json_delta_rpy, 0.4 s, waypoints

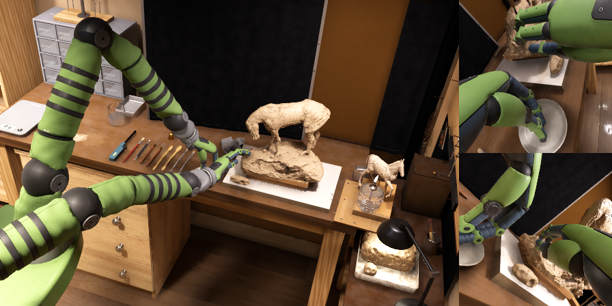R 488 636 844, 44 49 -75, 9 81 58, 24, tips 31 103 118, 25 139 132, 5 145 138. L 358 664 818, -5 -5 -100, -74 -66 7, 5, tips 15 -30 146, 23 -49 143, 6 -51 143. Camera 814 -600 1895, -22 78 -59, 95 31 5

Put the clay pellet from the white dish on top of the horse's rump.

{"right": {"position": {"x": -0.2, "y": 0.2, "z": 0.2}, "rotation": {"roll": -0.4, "pitch": 0.1, "yaw": 0.5}, "thumb": {"thumb_x": 0.1, "thumb_y": -0.6, "thumb_z": -0.4}, "index": {"index_x": -0.7, "index_y": 0.1, "index_z": 0.0}, "middle": {"middle_x": -0.1, "middle_y": 0.4, "middle_z": -0.5}}, "left": {"position": {"x": -0.4, "y": 0.5, "z": 0.7}, "rotation": {"roll": 0.2, "pitch": 0.4, "yaw": 0.1}, "grip": 0.00, "thumb": {"thumb_x": 0.8, "thumb_y": -6.3, "thumb_z": 0.0}, "index": {"index_x": -0.4, "index_y": 0.3, "index_z": -0.4}, "middle": {"middle_x": 0.0, "middle_y": 1.9, "middle_z": -0.9}}}
